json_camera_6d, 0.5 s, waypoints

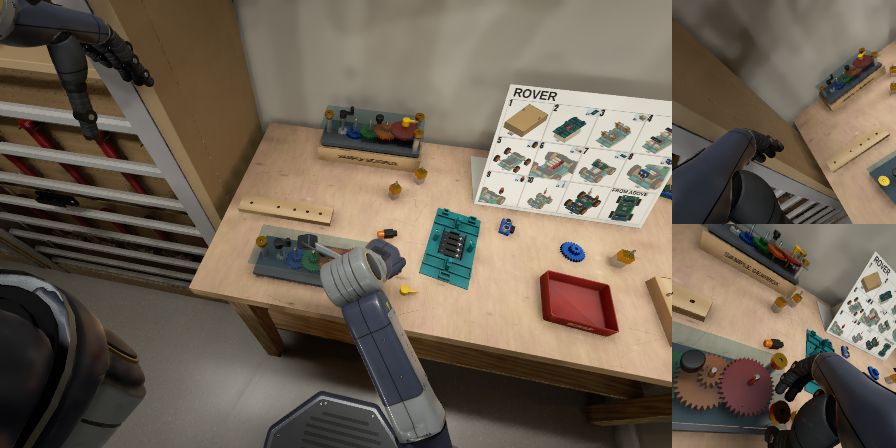R 72 105 662, 0 57 82, 56 -68 47, 36, tips 15 22 125, 24 73 125, 6 72 125, -10 40 66, -21 39 60. L -287 -161 418, 0 57 82, -21 80 -56, 96, tips 15 12 123, 21 -106 124, 4 -106 125, -13 -107 122, -28 -104 102. Base. Head 12 55. Camera 685, 0 -57 -82
{"right": {"position": [0.072, 0.105, 0.662], "rotation": [-0.832, -0.459, 0.313, 0.555, -0.685, 0.472], "gripper": 0.036, "thumb": [0.015, 0.022, 0.125], "index": [0.024, 0.073, 0.125], "middle": [0.006, 0.072, 0.125], "ring": [-0.010, 0.040, 0.066], "little": [-0.021, 0.039, 0.060]}, "left": {"position": [-0.287, -0.161, 0.418], "rotation": [0.978, 0.170, -0.120, -0.208, 0.801, -0.562], "gripper": 0.096, "thumb": [0.015, 0.012, 0.123], "index": [0.021, -0.106, 0.124], "middle": [0.004, -0.106, 0.125], "ring": [-0.013, -0.107, 0.122], "little": [-0.028, -0.104, 0.102]}, "base": [0.000, 0.000, 0.000], "head": [0.209, 0.961]}

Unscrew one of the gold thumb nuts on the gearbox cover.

{"right": {"position": [0.072, 0.105, 0.663], "rotation": [-0.390, -0.757, 0.524, 0.921, -0.320, 0.223], "gripper": 0.036, "thumb": [0.015, 0.022, 0.125], "index": [0.024, 0.073, 0.125], "middle": [0.006, 0.072, 0.125], "ring": [-0.010, 0.040, 0.066], "little": [-0.021, 0.039, 0.060]}, "left": {"position": [-0.287, -0.161, 0.418], "rotation": [0.978, 0.169, -0.120, -0.208, 0.801, -0.562], "gripper": 0.096, "thumb": [0.015, 0.012, 0.123], "index": [0.021, -0.106, 0.124], "middle": [0.004, -0.106, 0.125], "ring": [-0.013, -0.107, 0.122], "little": [-0.028, -0.104, 0.102]}, "base": [0.000, 0.000, 0.000], "head": [0.208, 0.959]}
